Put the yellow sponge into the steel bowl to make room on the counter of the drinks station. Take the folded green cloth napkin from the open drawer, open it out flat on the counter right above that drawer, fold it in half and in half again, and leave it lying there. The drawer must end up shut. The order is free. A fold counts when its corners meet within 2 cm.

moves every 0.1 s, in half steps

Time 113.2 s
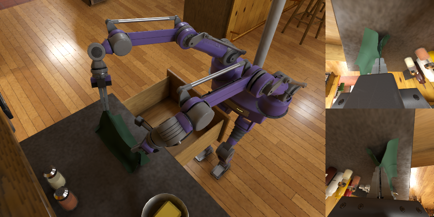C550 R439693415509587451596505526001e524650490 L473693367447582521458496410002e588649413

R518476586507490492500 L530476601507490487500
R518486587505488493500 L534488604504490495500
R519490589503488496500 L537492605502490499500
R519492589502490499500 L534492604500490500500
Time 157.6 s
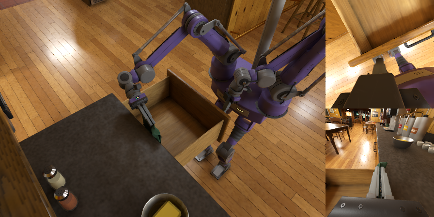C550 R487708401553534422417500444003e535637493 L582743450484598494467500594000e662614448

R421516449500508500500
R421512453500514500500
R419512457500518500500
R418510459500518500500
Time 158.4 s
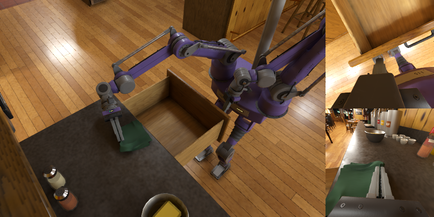C550 R454713384536534413407501462003e520661486 L582743450484598494467500594000e662614448

R439518478498512501500
R442518480501512502500
R453514484501510502500
R472508490500506500500
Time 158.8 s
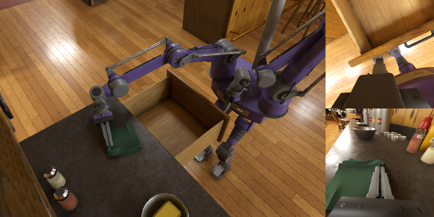C550 R443717381529534411405500469003e515675484 L582743450484598494467500594000e662614448

hold
hold
hold
L504474503
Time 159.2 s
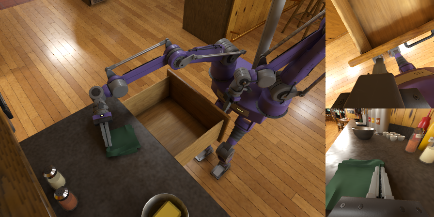C550 R442717380529534411405500470003e515677484 L582742450484598494467500594000e662614448

L505444506
L504420503
L495404494499500503500
L475402479497500506500
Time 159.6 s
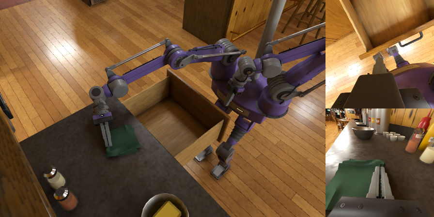C550 R442717380529534410405500470003e515677484 L582724450483598494467500594000e685622448

L457410466496500509510
L438426455497500511506
L423444448497498511504
L412464444496498509500
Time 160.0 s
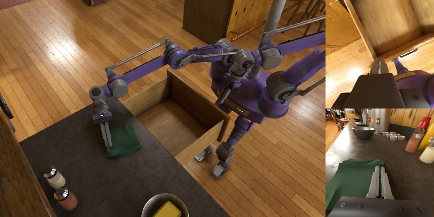C550 R442717380529534410405500470003e515676484 L568710440476597491466500594004e684621453

L408478444496498509500
L405486443496498509504
L405488443496498509506
L407490443497496511500
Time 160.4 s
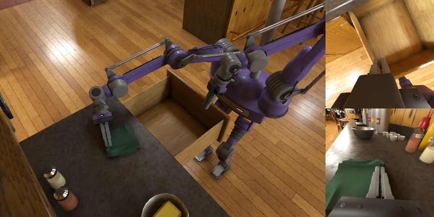C550 R442717380529534410405500470003e515676484 L547707428470595489465500593010e664614454

L407490443497496511503
L406490445496498509500
L406490445496498509500
L408490444496498509500
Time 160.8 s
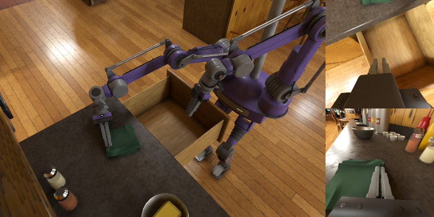C550 R442717380529534410405500470003e515676484 L526705416464592486463500593013e645612451

L408492444496498509505
L405492443496496509500
L406494445496496509500
L405500448496498509500
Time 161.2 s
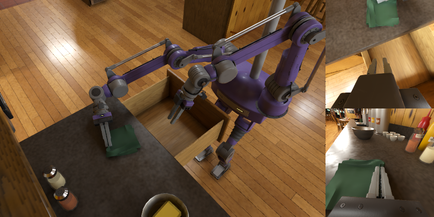C550 R442717380529534410405500470003e515676484 L506704405459590482461500592018e627614445

L405508448
L407516451
L406522454499500503503
L408526458
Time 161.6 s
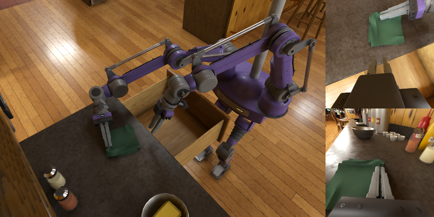C550 R442717380529534410405500470003e515676484 L485707394457589482461500592018e608622439

L412528460
L426524466
L446518474
L473508487
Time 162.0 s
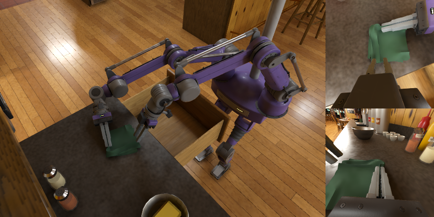C550 R442717380529534411405500470003e515676484 L471712388457588482460500592021e594632434

L494502497
hold
hold
L500514496
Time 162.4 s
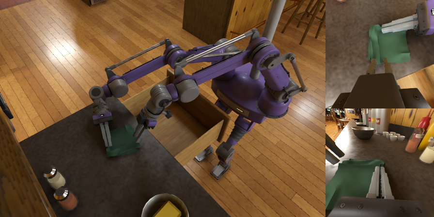C550 R442717380529534410405500470003e515676484 L471712388457588481461500592021e593633433

L501528493
L501532493
L501528497
L500516500
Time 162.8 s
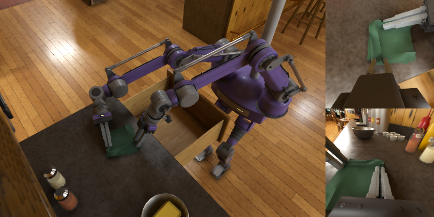C550 R442717380529534411405500470003e515676484 L471719387457588481461500592021e592634432

L500506500500498500497
L500500500500498500496
L500500500500500500509
hold
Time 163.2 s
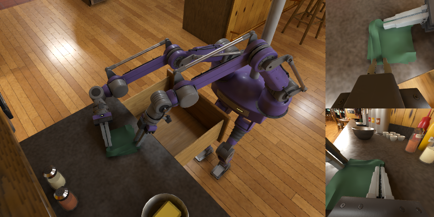C550 R442717380529534411405500470003e515676484 L471719386457588481460500592020e591635432

hold
hold
hold
L500502500
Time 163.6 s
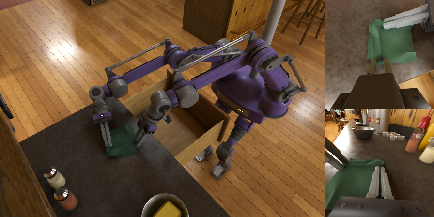C550 R442717380529534410405500470003e515676484 L471719386457588481460500592020e591635432

L500504500
hold
L500502500
L500502500500500500494
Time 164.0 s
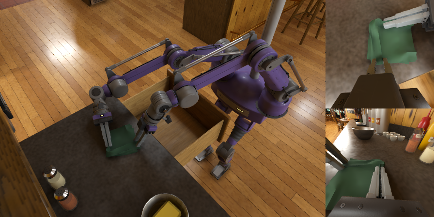C550 R442717380529534410405500470003e515676484 L471719386457588481460500592020e591635432

L499502503
L499502503499500498490
L499502503
L496504502502500499497
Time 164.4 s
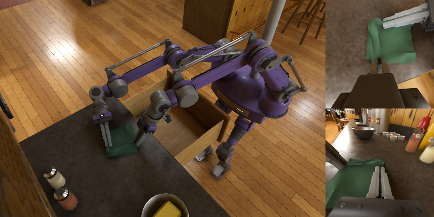C550 R442717380529534410405500470003e515676484 L471719387457588481460500592005e591635433

hold
L498502501500500500495
L497502504
hold
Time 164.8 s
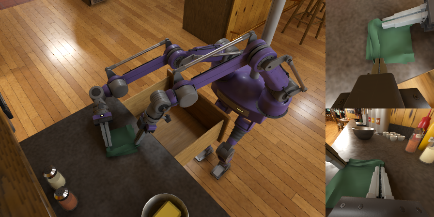C550 R442717380529534411405500470003e515676484 L470719388457588481460500592002e591635433

hold
L500504500
hold
hold
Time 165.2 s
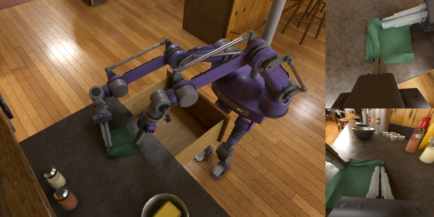C550 R442717380529534411405500470003e515676484 L470719388457588481460500592002e591635433

L498504496500502500500
L499504494500506500500
L500504491500506500500
L499504489500506500500
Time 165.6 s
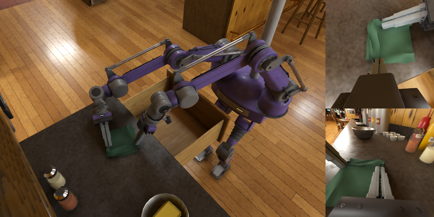C550 R442717381529534410405500470003e515676484 L470719387456588482463500593002e591635432

L499504489502506499500
L501504488500506500500
L501504488500506500500
L501504488
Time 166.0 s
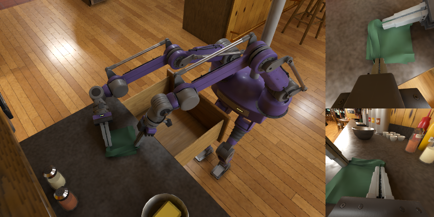C550 R442717381529534410405500470003e515676484 L470719385455588485467500595002e591635431

L500504491499502498500
hold
hold
hold
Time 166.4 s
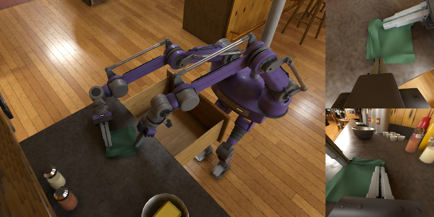C550 R442717381529534410405500470003e515676484 L470719384456588485468500595002e591636431

hold
hold
hold
hold
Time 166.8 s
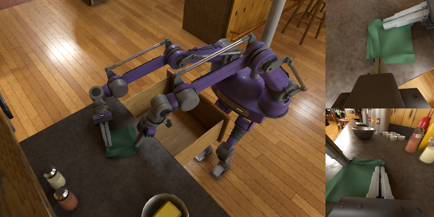C550 R442717381529534410405500470003e515676484 L470719384456588485468500595002e591636431

hold
hold
hold
hold
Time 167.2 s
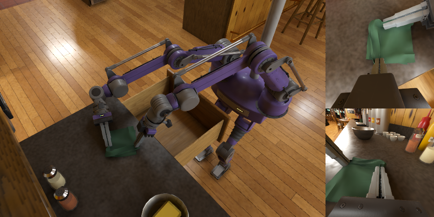C550 R442717380529534410405500470003e515676484 L470719384456588485468500595002e591636431

hold
hold
hold
hold
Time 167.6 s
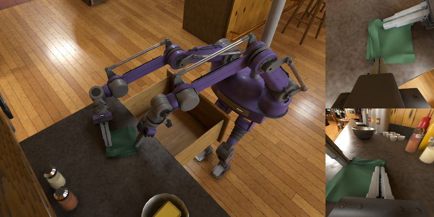C550 R442717380529534410405500470003e515676484 L470719384456588485468500595002e591636431

hold
hold
hold
hold
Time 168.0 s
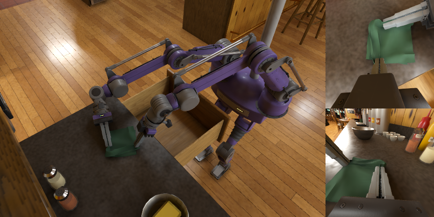C550 R442717380529534410405500470003e515676484 L470719384456588485468500595002e591636431

hold
hold
hold
hold
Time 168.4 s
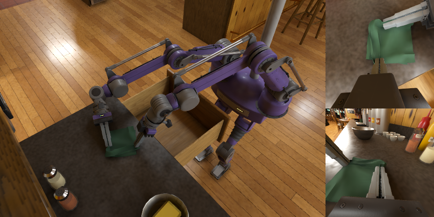C550 R442717380529534410405500470003e515676484 L470719384456588485468500595002e591636431

hold
hold
hold
hold
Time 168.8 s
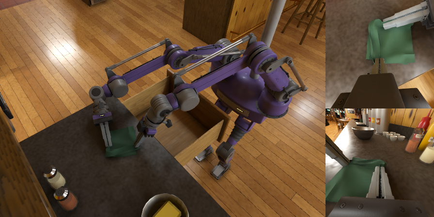C550 R442717380529534410405500470003e515676484 L470719384456588485468500595002e591636431

hold
hold
hold
hold
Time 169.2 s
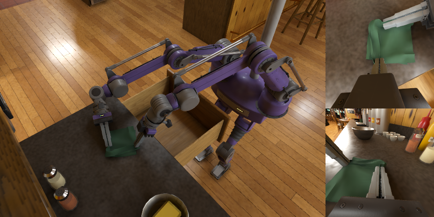C550 R442717380529534410405500470003e515676484 L470719384456588485468500595002e591636431

hold
hold
hold
hold
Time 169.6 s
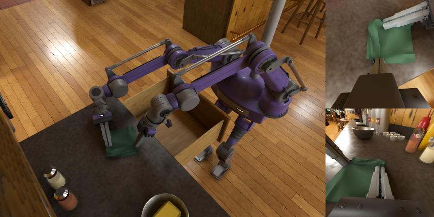C550 R442717380529534410405500470003e515676484 L470719384456588485468500595002e591636431

hold
hold
hold
hold
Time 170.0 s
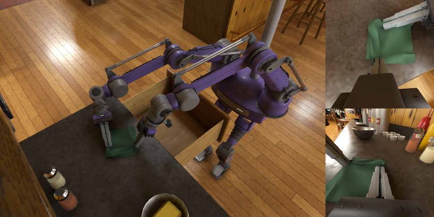C550 R442717380529534410405500470003e515676484 L470719384456588485468500595002e591636431

hold
hold
hold
hold
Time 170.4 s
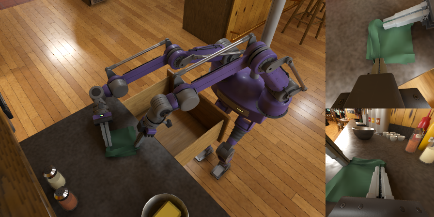C550 R442717380529534410405500470003e515676484 L470719384456588485468500595002e591636431

hold
hold
hold
hold
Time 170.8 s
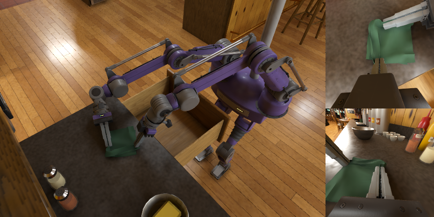C550 R442717380529534410405500470003e515676484 L470719384456588485468500595002e591636431

hold
hold
hold
hold
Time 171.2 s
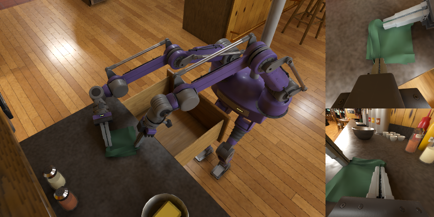C550 R442717380529534410405500470003e515676484 L470719384456588485468500595002e591636431

hold
hold
hold
hold
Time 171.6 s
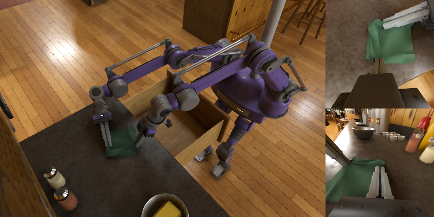C550 R442717380529534410405500470003e515676484 L470719384456588485468500595002e591636431

hold
hold
hold
hold
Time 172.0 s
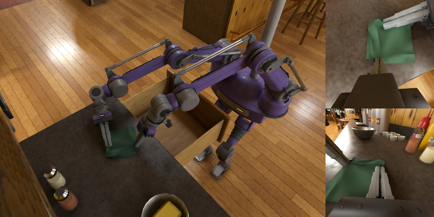C550 R442717380529534410405500470003e515676484 L470719384456588485468500595002e591636431

L500502496500500500510
L501502493
L501502493
L502502495500500500515
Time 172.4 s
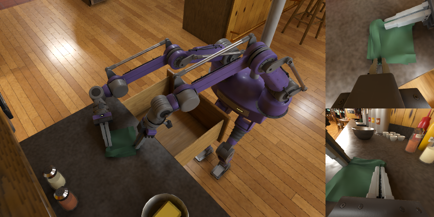C550 R442717380529534410405500470003e515676484 L471719383456588485468500595018e591636430

L502502495
L503502492500500500506
L503502492
L503502492
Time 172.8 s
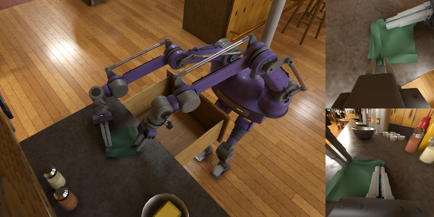C550 R442717380529534410405500470003e515676484 L471719382455588485468500595024e591636430

L502500495
L501494497
L500486496
L503480494
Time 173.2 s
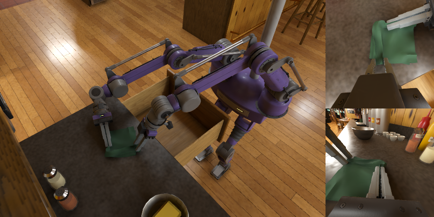C550 R442717380529534410405500470003e515676484 L471717381456588485468500595024e591636430

L507478492
L511478490
hold
L501496497
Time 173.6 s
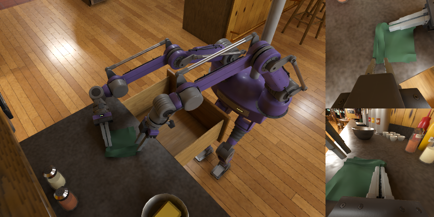C550 R442717380529534410405500470003e515676484 L473714379456588485468500595024e593634430

L500500500
hold
L502502499500500500496
L506510490
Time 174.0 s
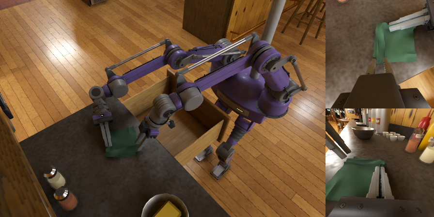C550 R442717380529534410405500470003e515676484 L473714379456588485468500595020e593634430

L509518482
L504522487
L500522496
L498518501
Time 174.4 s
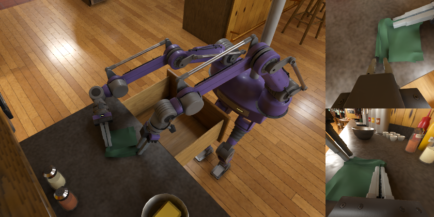C550 R442717380529534410405500470003e515676484 L474719377456588485468500595020e593635428

L498512501500500500495
L498506501
L499502503500500500490
L497502504
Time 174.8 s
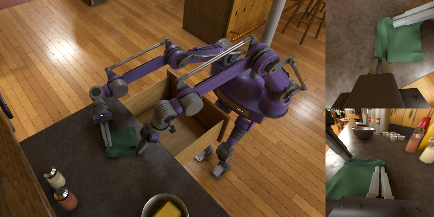C550 R442717380529534410405500470003e515676484 L474720377455588485468500595011e592635428

L497502506500500500496
L497502506
L498502505500500500495
L498502505
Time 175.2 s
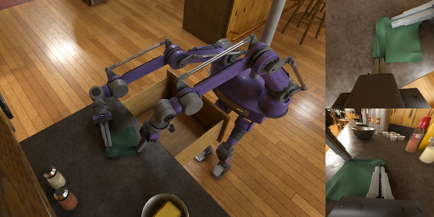C550 R442717380529534410405500470003e515676484 L473720378455588485468500595002e592635429

L498502505
hold
hold
hold
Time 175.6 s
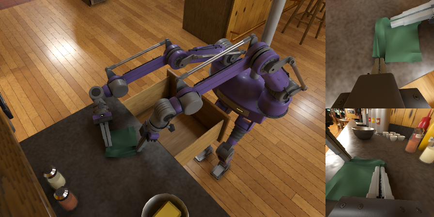C550 R442717380529534410405500470003e515676484 L473720379455588485468500595002e592635429

L498490501
L497476499
L496468497499502498500
L495470494500504500500
